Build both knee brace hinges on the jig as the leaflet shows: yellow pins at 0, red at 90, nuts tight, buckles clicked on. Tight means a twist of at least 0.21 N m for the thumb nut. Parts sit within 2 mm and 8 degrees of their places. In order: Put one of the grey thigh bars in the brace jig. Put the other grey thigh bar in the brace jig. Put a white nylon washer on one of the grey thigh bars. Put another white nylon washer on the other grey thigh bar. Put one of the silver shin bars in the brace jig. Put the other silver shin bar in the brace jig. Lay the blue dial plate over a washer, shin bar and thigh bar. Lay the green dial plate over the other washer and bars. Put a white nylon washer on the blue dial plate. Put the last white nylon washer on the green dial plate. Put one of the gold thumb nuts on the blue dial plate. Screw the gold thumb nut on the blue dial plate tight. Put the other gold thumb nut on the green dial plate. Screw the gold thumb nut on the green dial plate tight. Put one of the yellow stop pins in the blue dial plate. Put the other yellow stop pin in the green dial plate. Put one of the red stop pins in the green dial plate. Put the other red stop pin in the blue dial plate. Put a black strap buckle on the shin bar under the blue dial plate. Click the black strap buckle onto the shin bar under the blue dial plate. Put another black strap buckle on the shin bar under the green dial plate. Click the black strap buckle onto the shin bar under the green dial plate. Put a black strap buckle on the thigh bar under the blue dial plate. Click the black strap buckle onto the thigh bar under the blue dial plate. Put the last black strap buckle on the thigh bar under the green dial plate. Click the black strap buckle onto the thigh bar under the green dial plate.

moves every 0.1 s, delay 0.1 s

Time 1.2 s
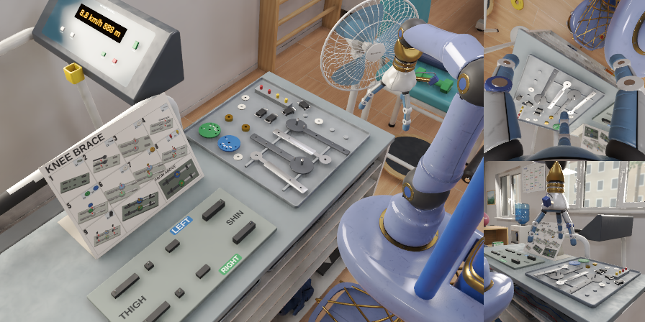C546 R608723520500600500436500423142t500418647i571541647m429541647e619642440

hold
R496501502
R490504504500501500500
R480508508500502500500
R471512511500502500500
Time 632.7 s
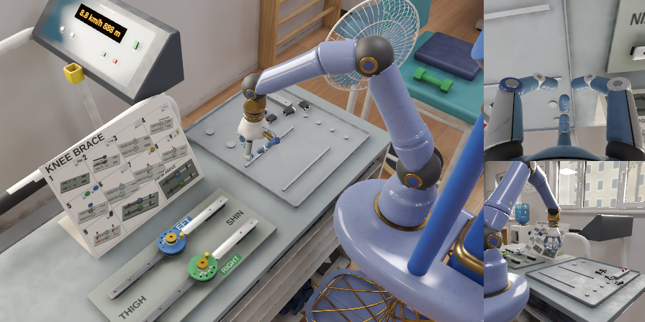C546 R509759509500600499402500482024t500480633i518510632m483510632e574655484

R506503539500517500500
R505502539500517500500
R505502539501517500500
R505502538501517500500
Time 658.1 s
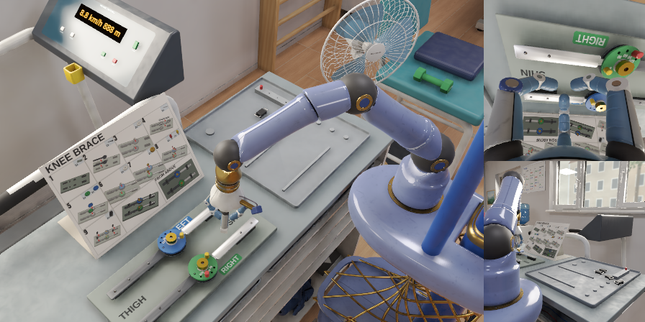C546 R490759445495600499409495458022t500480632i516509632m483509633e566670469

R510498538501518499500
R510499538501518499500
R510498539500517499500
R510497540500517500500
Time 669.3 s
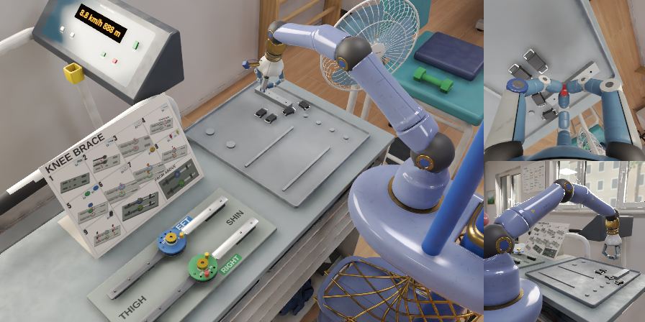C546 R522763592488598514531490595008t500488632i510506631m489505632e575678521

R498496459499496498500i496498498m506497496
R499497460499495498500
R500497460498495499500
R501496463498496499500
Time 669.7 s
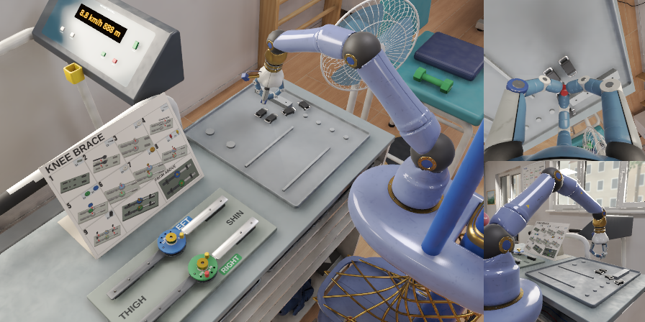C546 R522761574488599512524491597008t500488632i510506632m489506632e576668510

R501495466498497498500
R500497473499497498500
R500498482499498499500
R500499491
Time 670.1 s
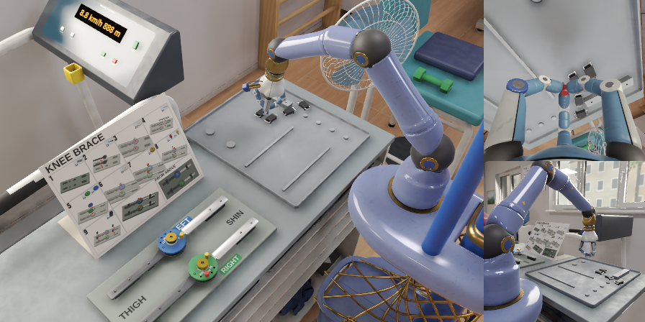C546 R522760560489599510518492598008t500488632i510506632m489506632e579662502

hold
hold
hold
B500502500
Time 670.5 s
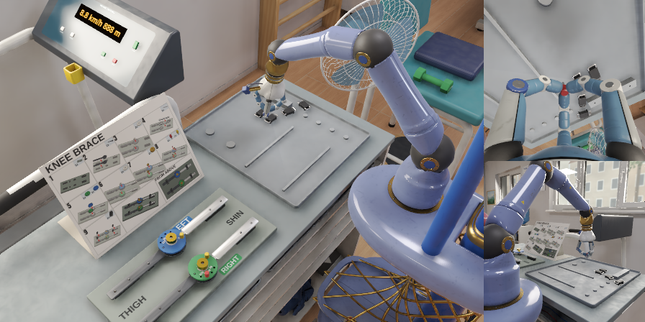C546 R522760558490599509518492598008t500488632i510506632m489506632e579661501

B500510500
B501521500
B501532500
B501540500
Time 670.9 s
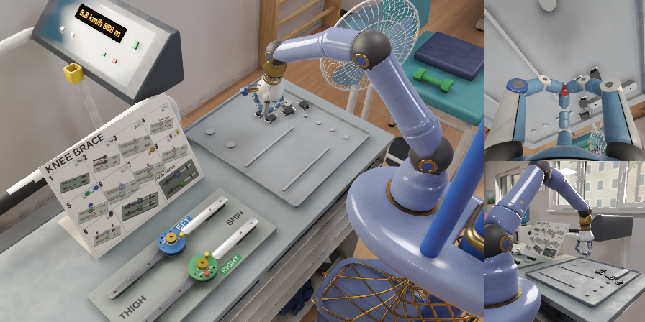C546 R519760554489599509518493598008t500488632i510506632m489506632e576661497

B501544500
B502546500
B502545500
B501540500
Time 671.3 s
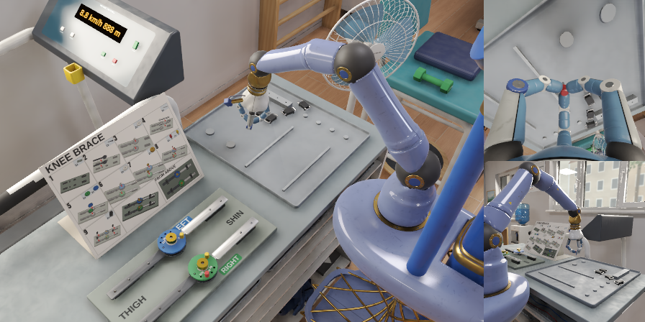C546 R507760540490599509518493598008t500488632i510506632m489506632e564661483

B501533500
B501524500
B500513500
hold
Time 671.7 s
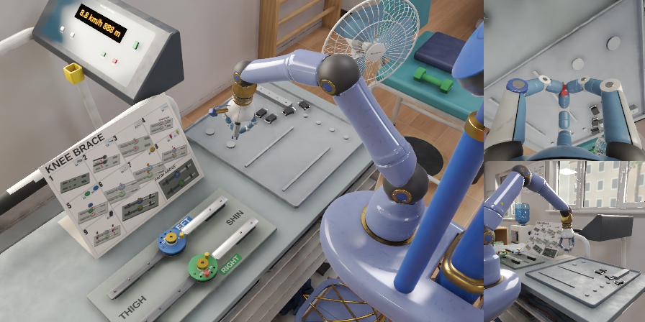C546 R497760529490599510518492598008t500488632i510506632m489506632e554661473

hold
hold
Rt500504497i497497498
hold
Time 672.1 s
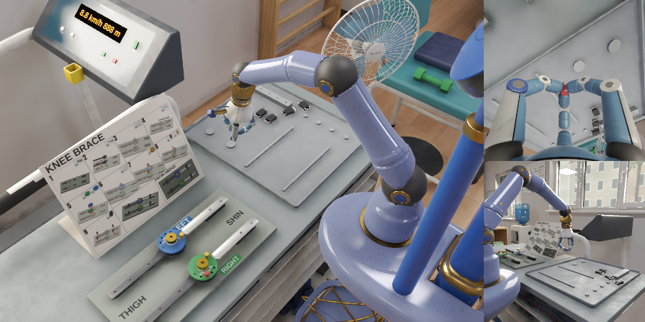C546 R496760529490599509518493598008t500488632i510506632m489506632e553661472

hold
R498500493500498500500
R495500485500496500500
R491499475500494500500
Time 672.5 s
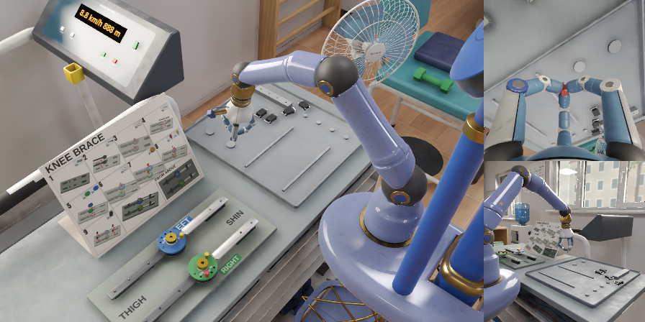C546 R496760528490599509517493598008t500488632i510506632m490506632e554661471

R487498467500493500500
R486499462500492500500
R486498459499490500500
R486498459499490499500
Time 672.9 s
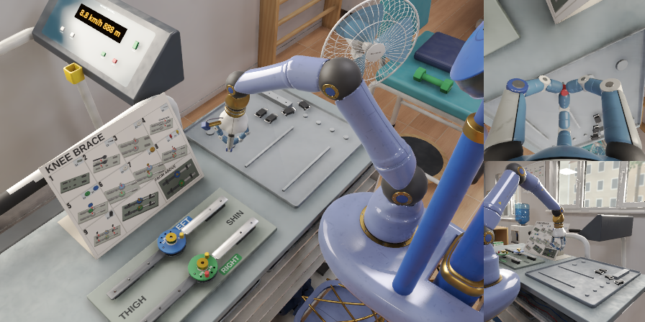C546 R491759514488599508507492599008t500488632i510505632m490506632e554659466

R485498460500490499500
R485498459499490500500
R485498459499490500500
R485498460499491500500
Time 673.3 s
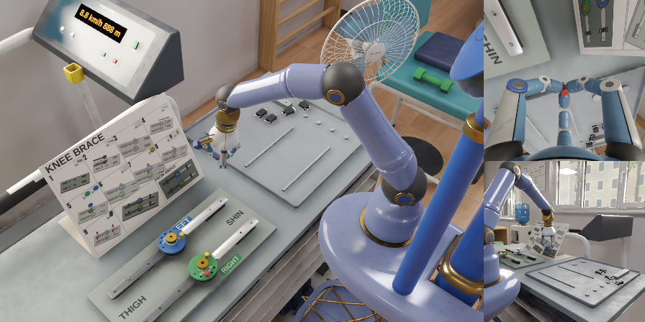C546 R485759496488599506491493599008t500488632i510505632m490506632e554657459

R484499460499492500500
R482501463500494500500
R479502466500497500500
R477502468
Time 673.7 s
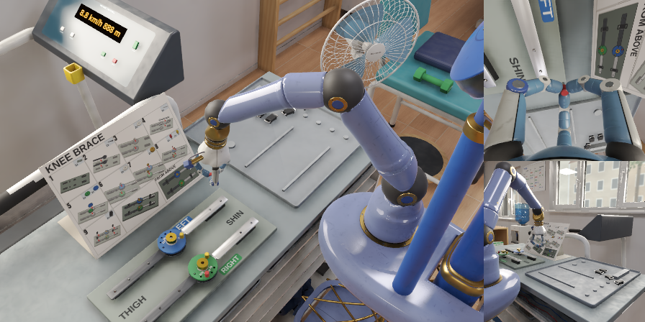C546 R478758479488599504479493598008t500488632i510505632m490506632e552658454

R476501469500499500500
R476501470
R477502471
R477502471499500501500
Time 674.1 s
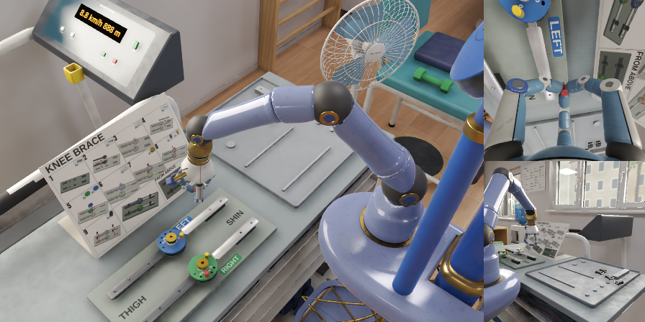C546 R467759465488599504478493597007t500488632i510505632m490506632e546663448

R476502470
R477502470
R478502472
R480503475
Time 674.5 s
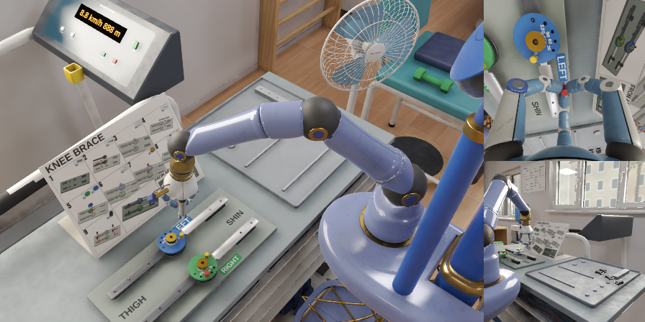C546 R457760452488599504478494597007t500488632i510505632m490506632e540670443

R483506478
R486508483
R489509487
R492510490
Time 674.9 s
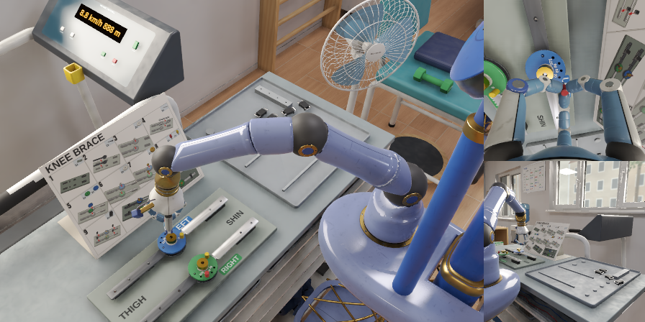C546 R449763442488599504478494597007t500488632i510505632m490506632e534677439

R494510493
R496507495
R498505496i496498497m505496496
R499502498
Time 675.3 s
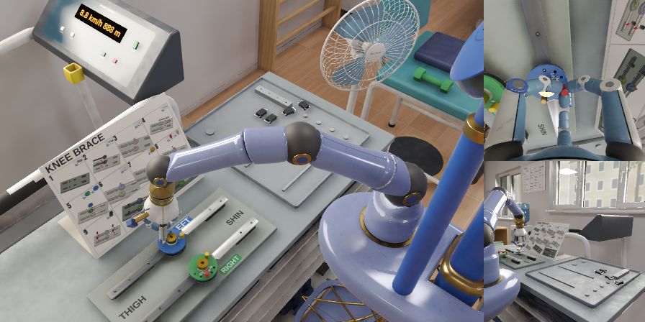C546 R447767439488599504478494597007t500488632i510505632m490506632e531682437

hold
hold
R500500500
hold
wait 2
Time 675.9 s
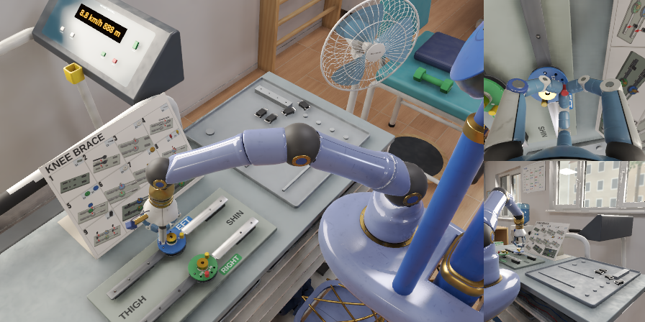C546 R446767438487599503478494597007t500488632i510506631m490505632e531682437

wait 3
R499499500
hold
R500500500
hold
hold
R500501500500500499500
R500502500499500497500
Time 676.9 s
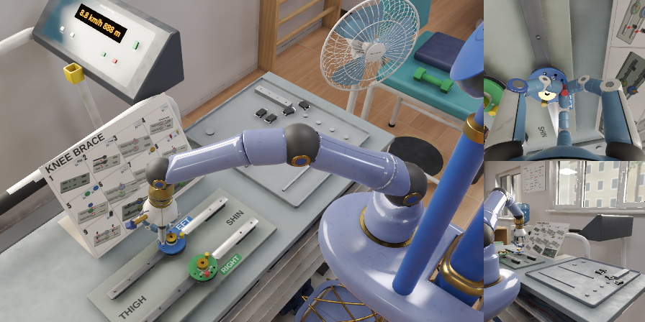C546 R446767438487599503478494597007t500488632i510506631m490505632e531682437

R500502500498500496500
R500502500498500497500
R500502500499500497500
R500501500
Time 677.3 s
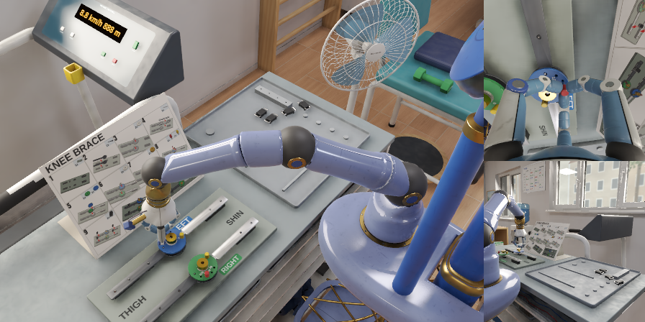C546 R446768438492600501478497597007t500488632i510506631m490505632e529686438

hold
hold
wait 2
R501501500
hold
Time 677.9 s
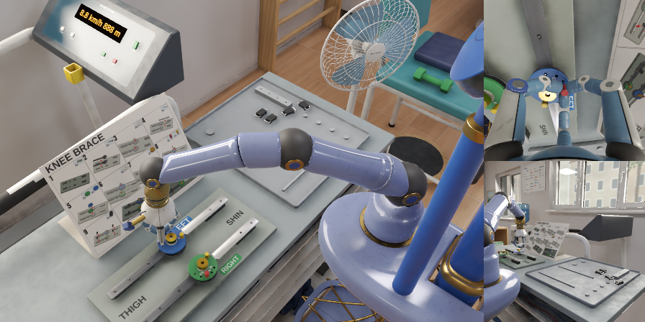C546 R446769438494600501478497597007t500488632i510506631m490505632e528687438

R500501499
R500501499
hold
R501501500
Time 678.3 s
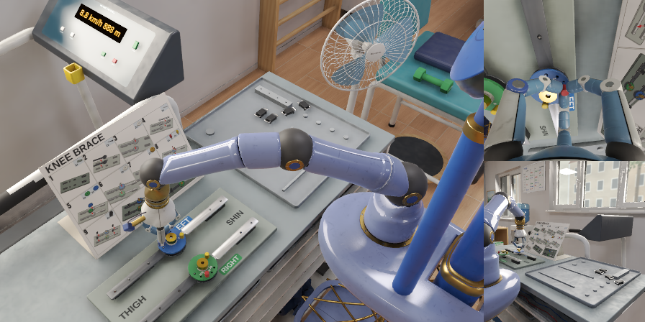C546 R446769438494600501478497597007t500488632i510506631m490505632e528687438

hold
R500501500
R499501501t500504498i495497497m505497497
R499502501
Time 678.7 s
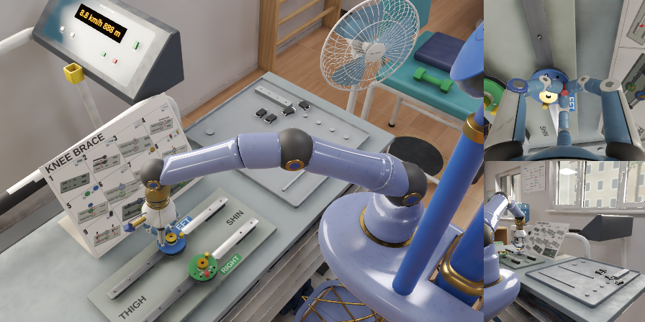C546 R446770438494600501478497597006t500489631i510505631m490505632e528687438

R500502500
R500502500
R500502500
R500502500
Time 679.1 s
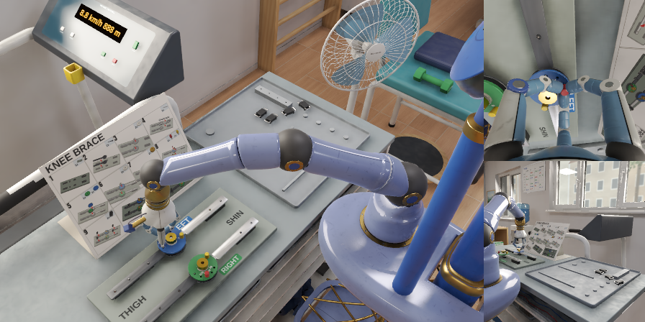C546 R446771438494600501478497597006t500489632i510505632m490505632e528688438

hold
R500501500
R500502500
R500502500
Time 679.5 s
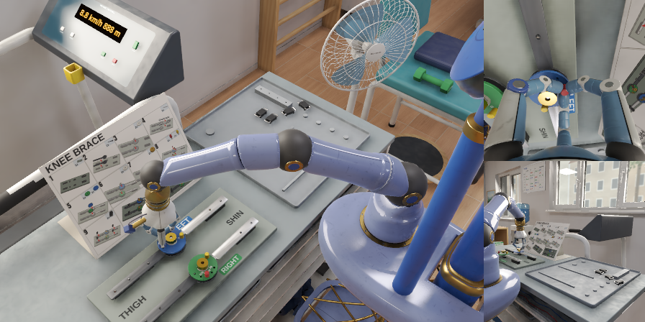C546 R446771438494600501478497597006t500489632i510505632m490505632e528688438

R500501500
R500501500i494496496
R500502500
hold
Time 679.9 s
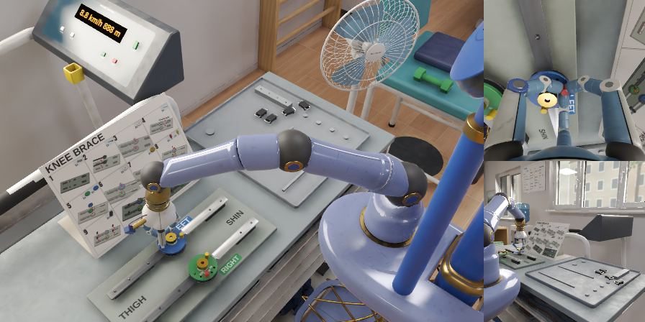C546 R446772438494600501478497597006t500489632i510505632m490505632e528688438

R501501500t500503498i495497496m504498498
R501501500t500502499i496497497m503499499
hold
Ri497499499m504499498
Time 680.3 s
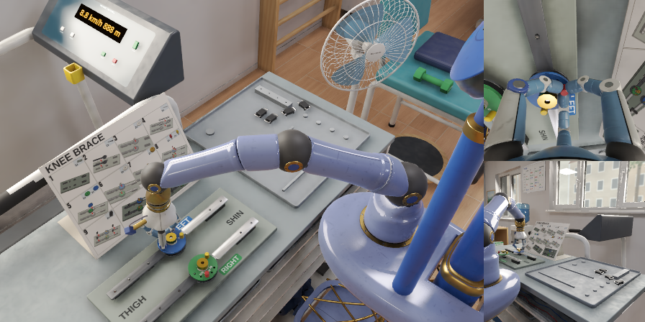C546 R446773438494600501478497597006t500489632i509505631m490505632e528688438

Ri497498498m505498497
Rt500503499
Rt500501500i498499499m502499499
Rt500500499i499500500m499500500
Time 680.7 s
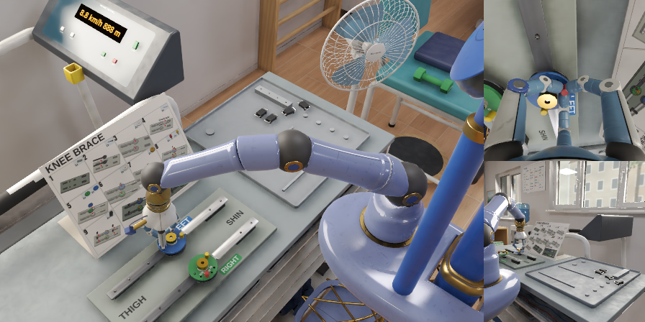C546 R446773438494600501478497597006t500489632i510505632m490505632e528688438

Rt500499500i501501500
Rt500498500i502501500m498501500
Rt500497500i503502500m497502500
Rt500495500i504502500m495503500
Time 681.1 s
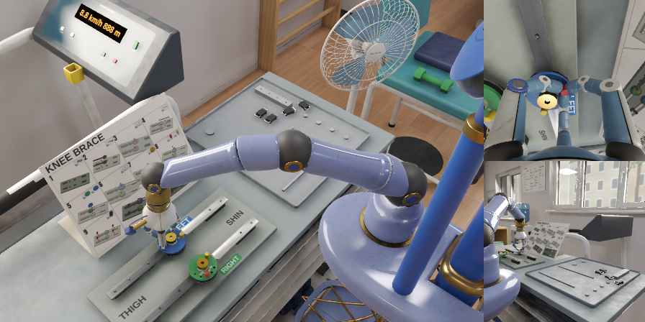C546 R446773438494600501478497597008t500488632i510506632m489505632e528688438

Ri504502500
Ri503502501
hold
Rt500499501
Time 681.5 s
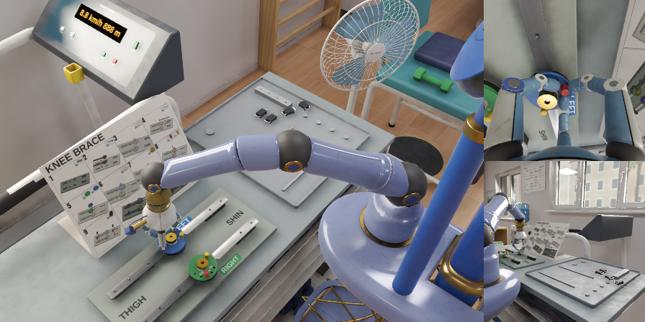C546 R446773438494600501478497597018t500483632i515508632m485508632e528688438

Rt500498500i502501500m499502500
R500499501t500498500
hold
R500499500
R500497499
R500495499
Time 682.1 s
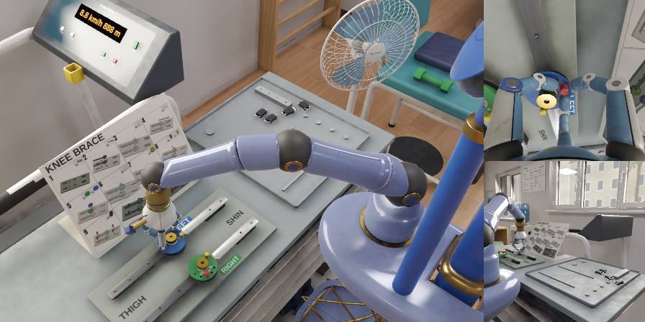C546 R446773438494600501478497597022t500481632i517509632m484510632e528688438

R500494500
R500493500
R500492500
R501492500
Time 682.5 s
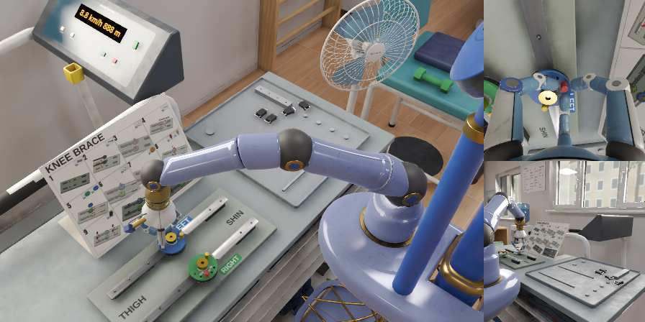C546 R446770438494600501478497597022t500481632i517509632m484510632e528687438

R501494500
R500495501
R500496501
hold
